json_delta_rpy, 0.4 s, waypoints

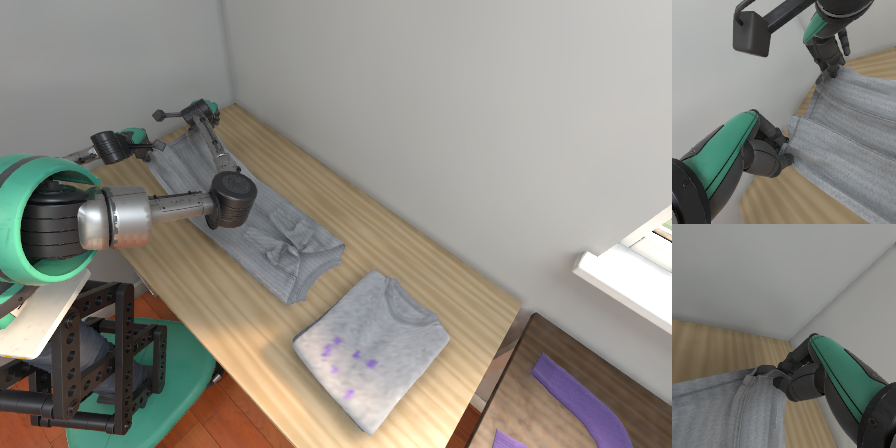R 634 -195 154, 26 8 -96, 92 30 27, 0, tips 17 38 124, 22 51 126, 4 48 125, -12 47 122, -28 48 109. L 471 -82 153, 26 7 -96, -93 -27 -26, 0, tips 15 -37 125, 22 -53 126, 1 -52 127, -13 -47 122, -28 -49 109. Base. Camera -252 -624 887, 61 -4 -79, 8 -99 11

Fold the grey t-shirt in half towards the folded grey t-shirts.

{"right": {"position": {"x": -29.0, "y": -40.9, "z": 54.5}, "rotation": {"roll": 2.6, "pitch": -8.2, "yaw": 0.6}, "thumb": {"thumb_x": 1.8, "thumb_y": 30.7, "thumb_z": -15.1}, "index": {"index_x": -3.2, "index_y": -21.1, "index_z": -10.0}, "middle": {"middle_x": 0.3, "middle_y": -7.6, "middle_z": -4.2}, "ring": {"ring_x": 0.0, "ring_y": 0.2, "ring_z": 0.0}, "little": {"little_x": 0.1, "little_y": 0.7, "little_z": 0.0}}, "left": {"position": {"x": -28.4, "y": -40.3, "z": 53.8}, "rotation": {"roll": 2.6, "pitch": -8.4, "yaw": -3.6}, "thumb": {"thumb_x": 3.9, "thumb_y": -32.8, "thumb_z": -15.5}, "index": {"index_x": -2.6, "index_y": 21.4, "index_z": -9.6}, "middle": {"middle_x": 4.0, "middle_y": 12.2, "middle_z": -6.8}, "ring": {"ring_x": 0.1, "ring_y": -0.2, "ring_z": 0.1}, "little": {"little_x": 0.2, "little_y": -0.8, "little_z": 0.0}}}
